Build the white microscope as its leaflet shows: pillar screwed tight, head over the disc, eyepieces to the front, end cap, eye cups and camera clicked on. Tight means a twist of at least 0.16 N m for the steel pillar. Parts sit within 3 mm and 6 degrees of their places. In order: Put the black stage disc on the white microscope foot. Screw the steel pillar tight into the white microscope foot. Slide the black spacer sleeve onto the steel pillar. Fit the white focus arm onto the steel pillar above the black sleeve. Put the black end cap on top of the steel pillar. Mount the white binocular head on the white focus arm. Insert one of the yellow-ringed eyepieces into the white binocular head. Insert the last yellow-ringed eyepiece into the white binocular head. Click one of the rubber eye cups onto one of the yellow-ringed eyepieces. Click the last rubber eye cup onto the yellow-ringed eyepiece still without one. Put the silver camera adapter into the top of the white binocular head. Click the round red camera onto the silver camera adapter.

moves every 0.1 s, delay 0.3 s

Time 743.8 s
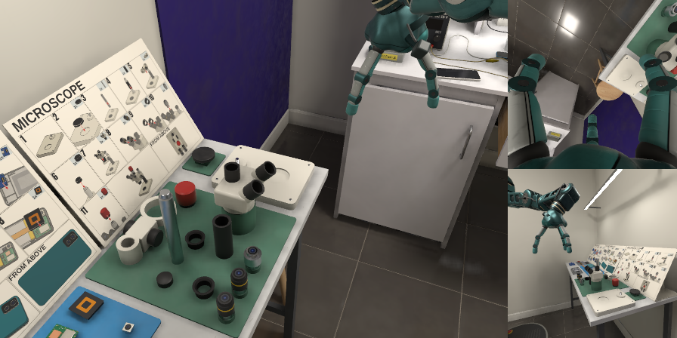C539 R559596426500600500407500537148t500416653i573542653m427542653e563531370

hold
R498500500
R493502499500497501500
R483505496500492503500
R471509492499488504500
R460511489499483505500
R450513484498478507500
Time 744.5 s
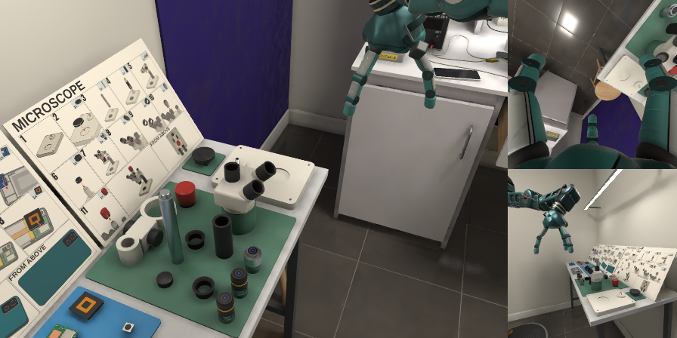C539 R556597425498600500405498532148t500416653i573542653m427542653e562533369

R442516477498473508500
R437517469498468508500
R434518461498464508500
R434518452499461508500
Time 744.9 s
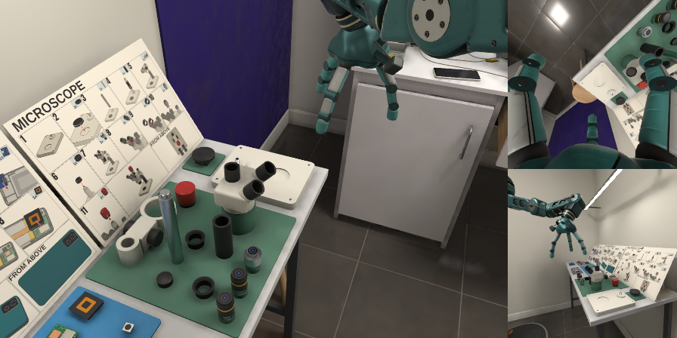C539 R532604417488599494401488495148t500416653i573542653m427542653e553541362

R437517443499459507500
R442516436499456506500
R448515431500454506500
R457514426501453505500
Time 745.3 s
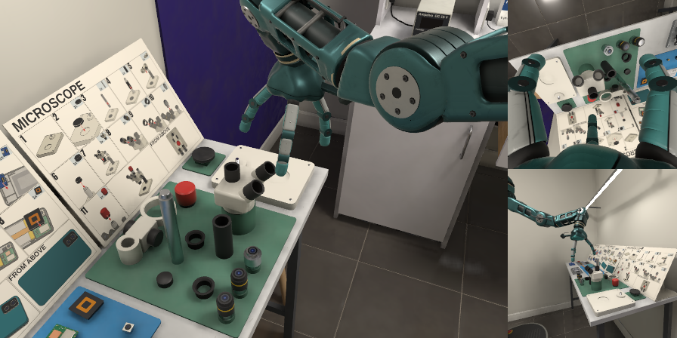C539 R507611398485598485417479448148t500416653i573542653m427542653e543555347

R466512425502454504500
R475509427504455504500
R483507430505456504500
R491504434506458503500
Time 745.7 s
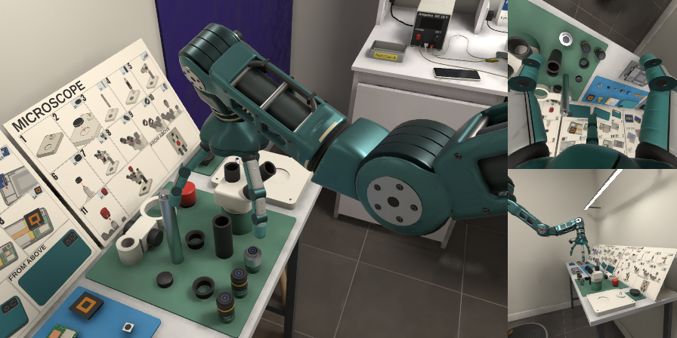C539 R488616367492597478471476407148t500416653i573542653m427542653e540570326

R496502440507461502500
R500500447507464502500
R503499454507468503500
R504498462506473503500
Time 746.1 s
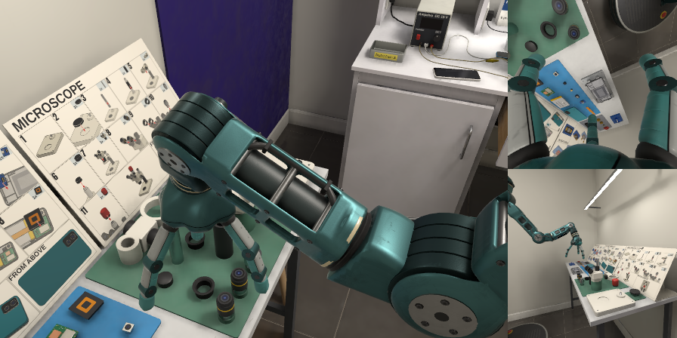C539 R483618339501599485533486407148t500416653i573542653m427542653e546581308

R505497469505478502500
R505497477505483502500
R504498484504487501500
R502499490502492501500
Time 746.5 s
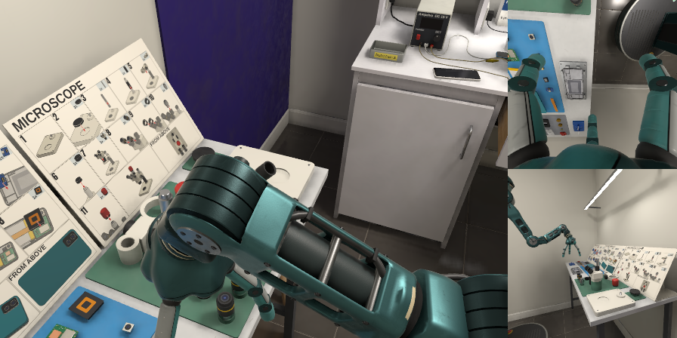C539 R484617320501600497571497430148t500416653i573542653m427542653e554587298

R501500496500497500500
hold
hold
B500500499
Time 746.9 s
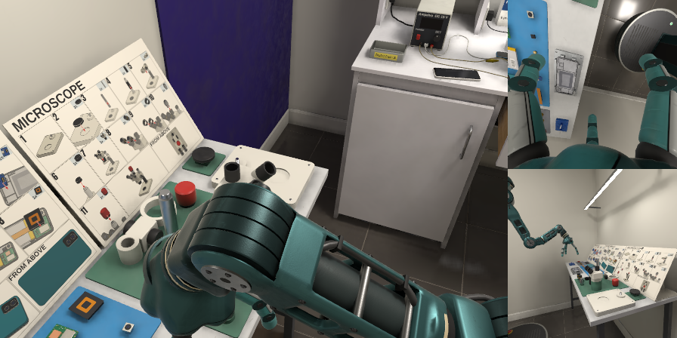C539 R485617317500600500578500437148t500416653i573542653m427542653e558588296

B502500493
B504500483
R499500500 B507500472
R499500501 B509500462
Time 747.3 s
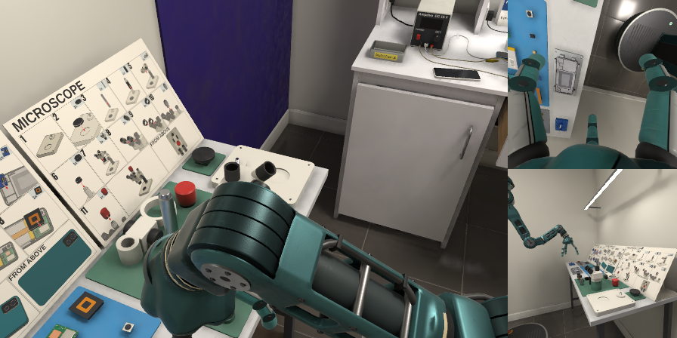C539 R485617318500600500577500437148t500416653i573542653m427542653e557588297

B512500453
R500500502 B514499445
B515499437
B516499431
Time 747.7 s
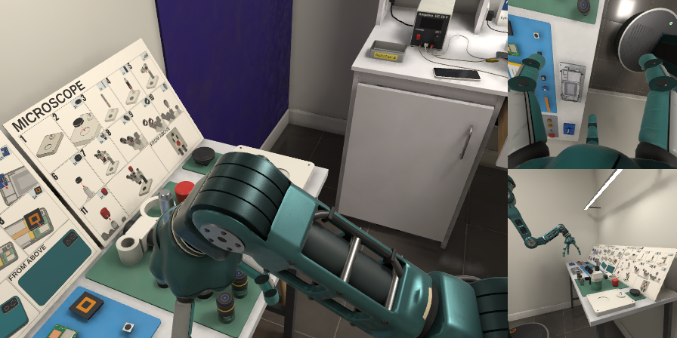C539 R486617332500600500570500429148t500416653i573542653m427542653e556588303

B518499427
B519499423
B520498420
B520498419
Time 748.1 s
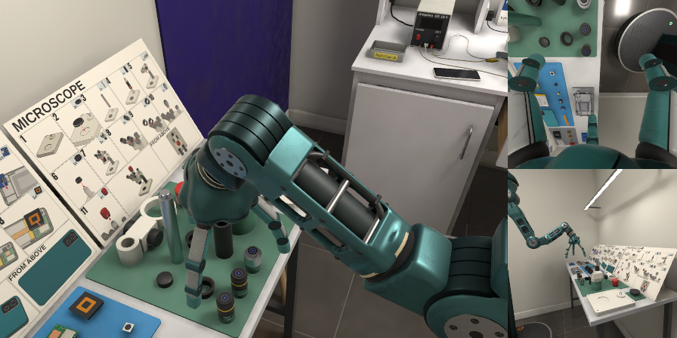C539 R492617359500600500555500416148t500416653i573542653m427542653e554588317

R501500501 B520498419
B520498421
B519499423
B518499428
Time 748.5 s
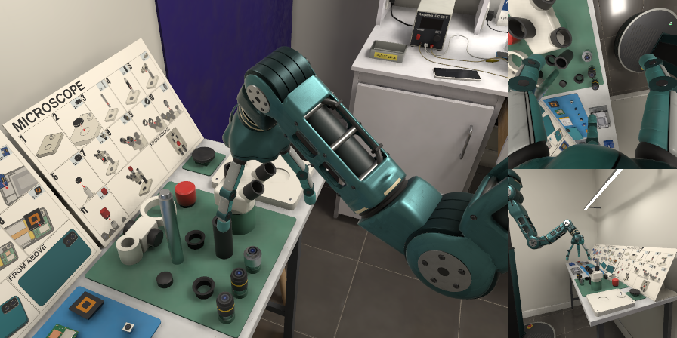C539 R508617392500600500530500405148t500416653i573542653m427542653e556588333

B517499432
R500500499 B516499437
B513499445
B511499454
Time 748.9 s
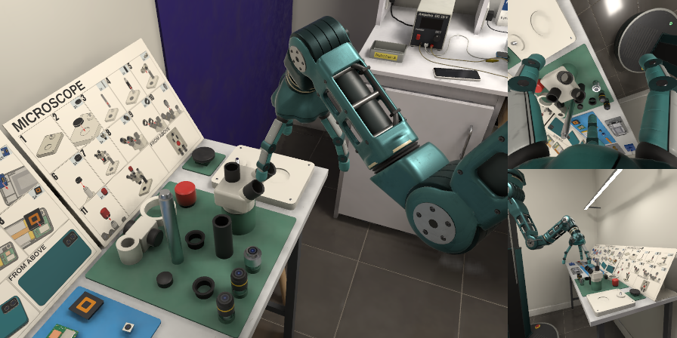C539 R525617412500600500511500401148t500416653i573542653m427542653e561588346

R499499499 B509499463
B507499473
B504500483
R499500499 B502500493
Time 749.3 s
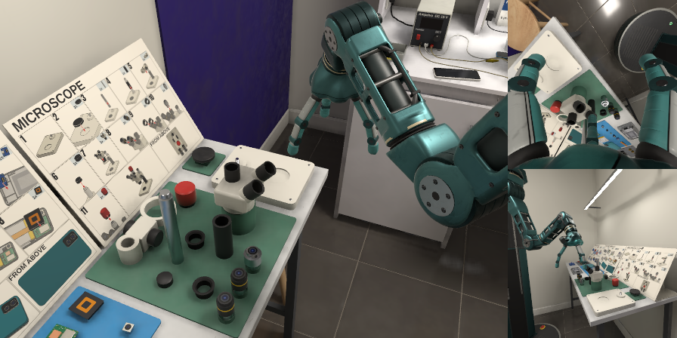C539 R539617425500600500497500400148t500416653i573542653m427542653e566588354

B505500504
B513500518
B523500534
R498502503 B532501548
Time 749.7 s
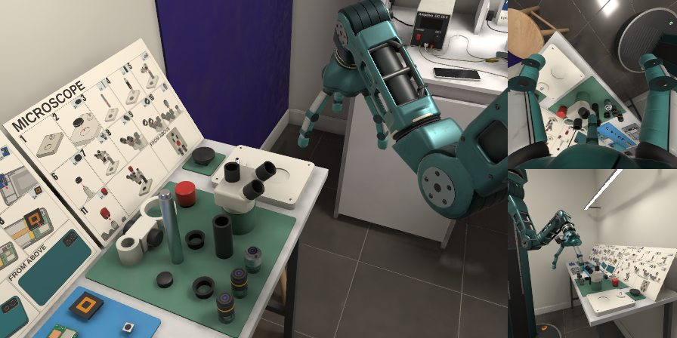C539 R541617427500600500495500400148t500416653i573542653m427542653e567588357

B540502559
R497502502 B547503567
B551503572
B553504576
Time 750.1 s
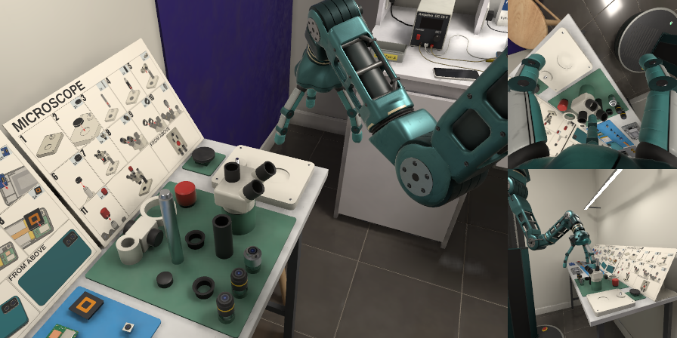C539 R523617433500600500507500400148t500416653i573542653m427542653e557588366

B553504576
B551504573
B548503567
B542503559
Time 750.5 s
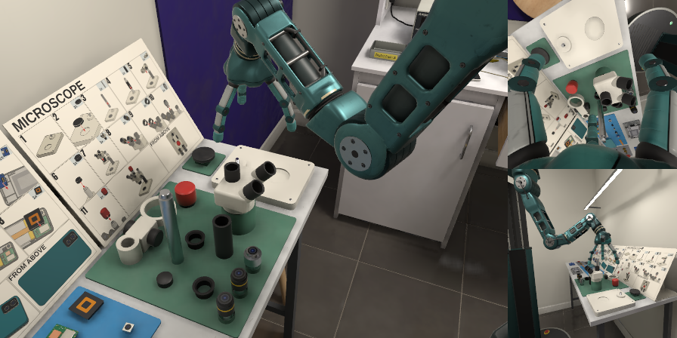C539 R490617437500600500529500404148t500416653i573542653m427542653e538588380

B534502548
B525501535
R503498499 B516501520
B507501509
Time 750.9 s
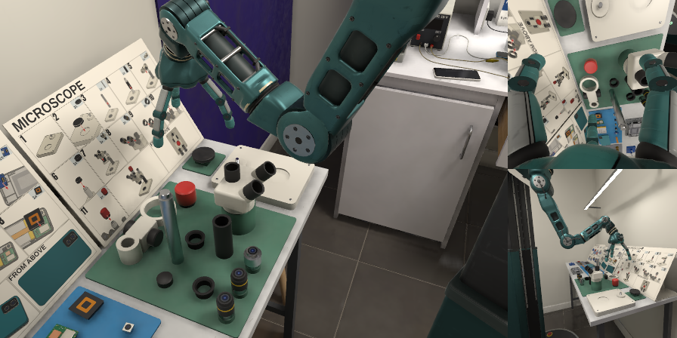C539 R460617435501600500547500411148t500416653i573542653m427542653e520588387

hold
hold
hold
hold
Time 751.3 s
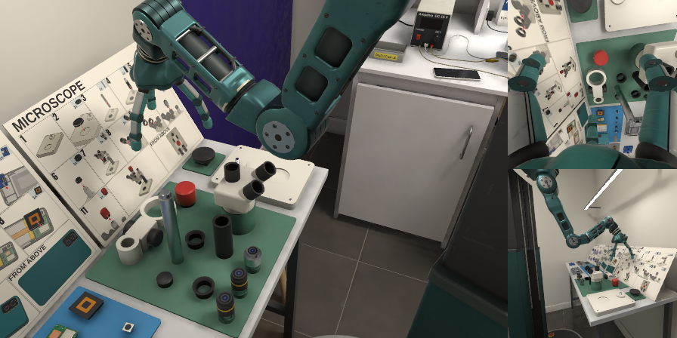C539 R456617435500600500549500413148t500416653i573542653m427542653e516588389

hold
hold
hold
R501500501 B500500500
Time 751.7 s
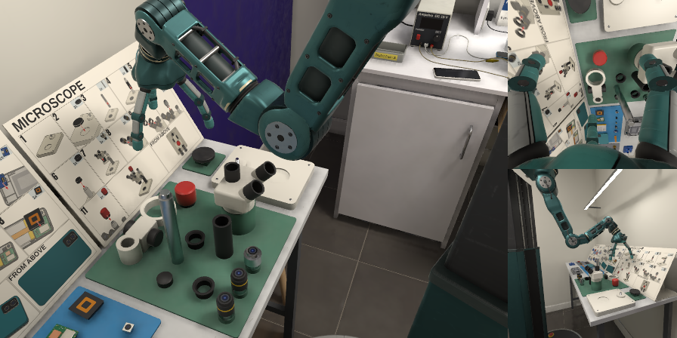C539 R456617435500600500549500413148t500416653i573542653m427542653e516588389

R502501506t500506500i495497500m505497500
R504504512t500512500i490494500m510494500
R506507521500501500500t500511500i490494500m510494500
R509511528500503500500t500509500i491495500m509495500
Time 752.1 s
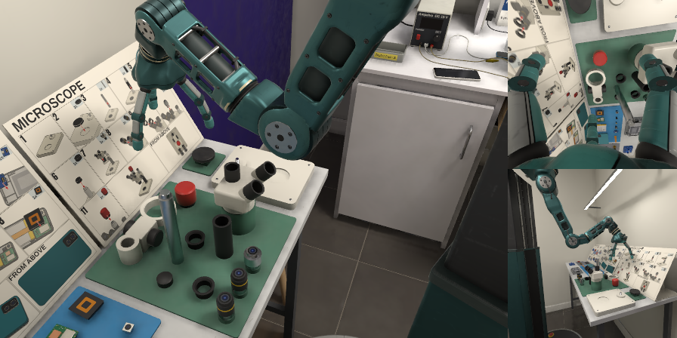C539 R457617436500600500549500413148t500417653i572541653m428541653e516588389

R512517535500505500500t500506500i491495500m509495500
R514523539500506500500t500505500i491495500m509495500
R514528540501507500500t500505500i491495500m509495500
R513532537501508501500t500507500i491495500m509495500
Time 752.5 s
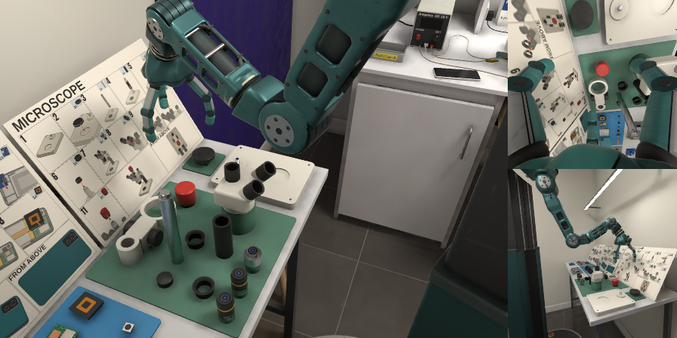C539 R461622447500600499545499411120t500431653i559534653m441534653e517588393

R512536532501509501500t500508500i490495500m510494500
R511536527501509500500t500508500i490494500m510494500
R508534520501509500500t500508500i490494500m510494500
R505531513501508501500t500508500i491495500m509495500
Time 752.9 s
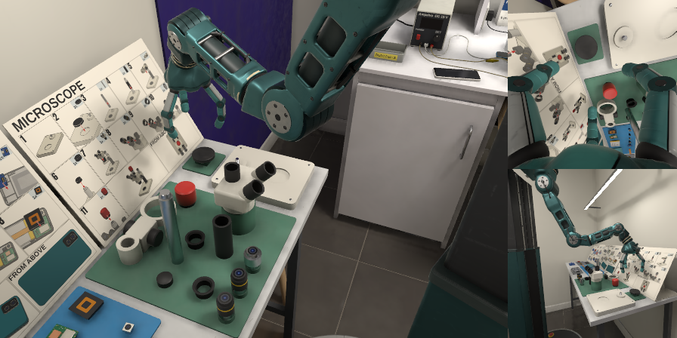C539 R466636463500600499534499406098t500439653i548528653m452528653e518586399

R503526507501507500500t500508500i495497500m505497500
R502520503501505500500t500509500i496498500m504498500
R500510501t500503500
R500503500t500507499i488493497m512493497
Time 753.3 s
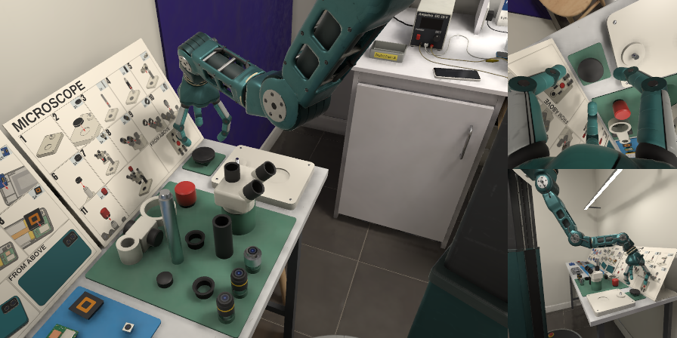C539 R469649469500600499523499403075t500449653i538522653m463522653e516584403

Rt500502500i499500500m501500500
Rt500505500m498501500
R499501500t500503500i505503501
R498508499
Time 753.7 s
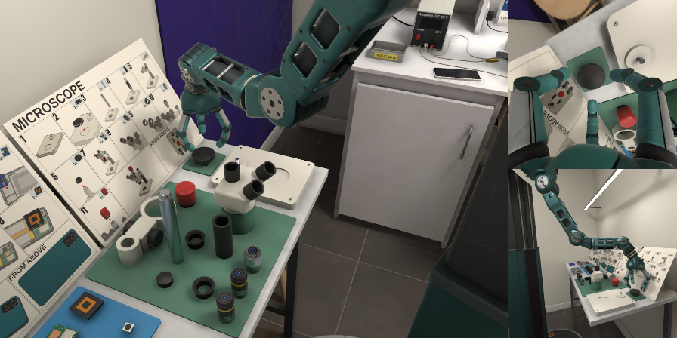C539 R469652469500600500521500402061t500456653i532518652m469518652e516584403

R496515499
R497517499
R497516499
R499514499
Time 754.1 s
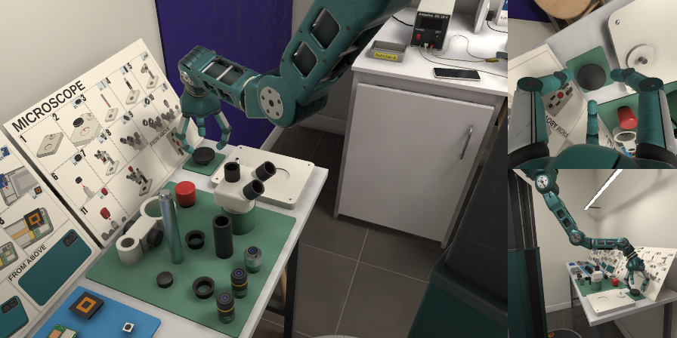C539 R469655469500600500521500402065t500459652i535520653m465520652e515583404

R500509500
R500505500
hold
hold
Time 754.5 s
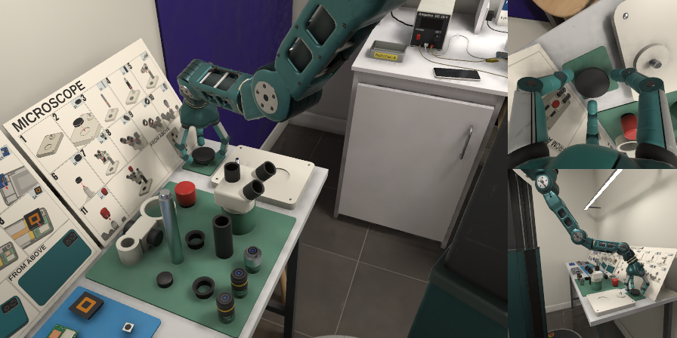C539 R468661469500600500521500402065t500459652i535520653m465520652e514582405

hold
Rt500505500i495497500m504498500
hold
Rt500505500m504498500
Rt500503499i496498499m504498499
Rt500511497i486492495m514492496
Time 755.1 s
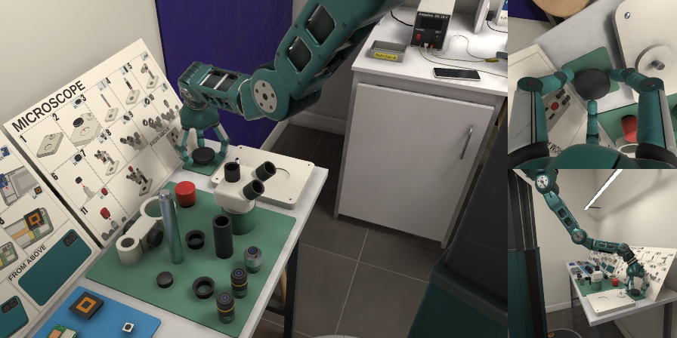C539 R468661469500600500521500402061t500461652i533519653m466520652e513582405

Rt500519494i477487490m523487491
Rt500519494i476486490m523486490
Rt500516495i479488492m521488492
Rt500513496i482490494m517490494
Rt500511497i485492495m515492495
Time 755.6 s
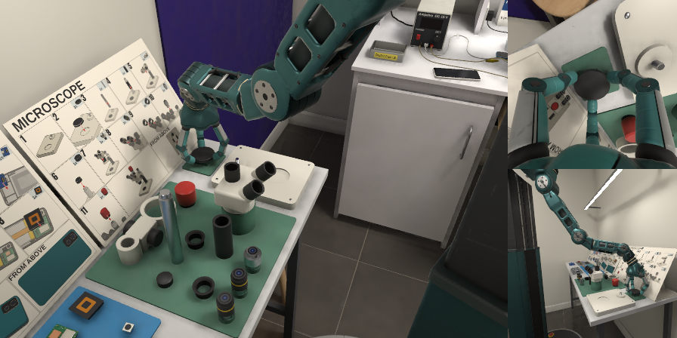C539 R468661469500600500521500402052t500466652i529517652m470517652e513582405

Rt500509497i487493496m513493496
R500497500t500507498i489494497m510494497
R500491500i490494497m509495497e500491500
R500483500t500507498i491495497e499481501
R500476500e499477501
